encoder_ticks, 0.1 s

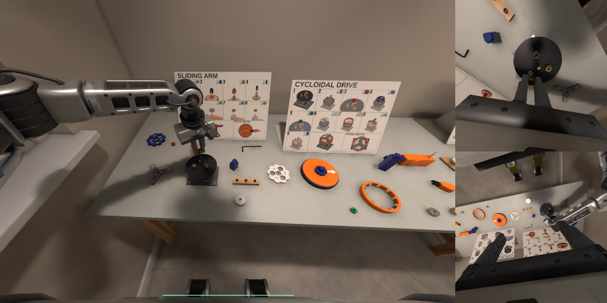R joints 156 1 -115 53 -24 115 -128, 341 -17 613, 0 0 -100, 0 100 0, 110. L joints 88 26 -101 87 -92 78 -88, 477 100 128, 0 0 -100, -51 86 0, 14. Torso joints 458. Base. Head 0 49. Camera 118 0 529, 66 0 -75, 0 -100 0
3826,2061,737,2649,1771,3361,588,110,3045,2349,902,3043,1005,2940,1045,14,458,0,0,2048,2049,2602

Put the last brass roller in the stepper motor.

3826,2061,737,2649,1772,3361,588,110,3029,2345,896,3036,994,2922,1018,0,458,0,0,2048,2049,2602
